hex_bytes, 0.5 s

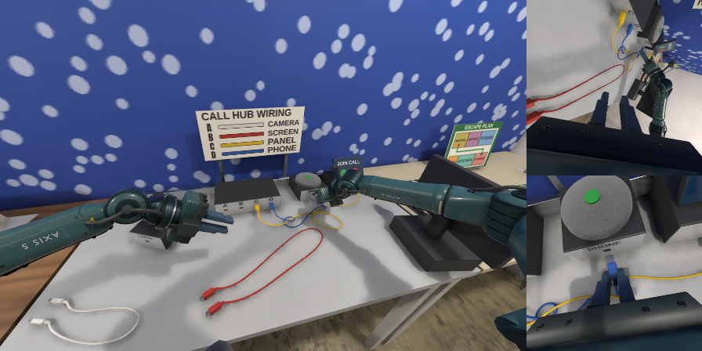R 237 468 555, -15 82 55, 97 0 25, 14. L -96 344 313, 77 57 28, 51 -82 26, 21. Base. Camera 504, 0 53 85, 100 0 0

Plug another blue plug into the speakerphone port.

83C7CE821800800800FFF800800800800800800CFC800800800
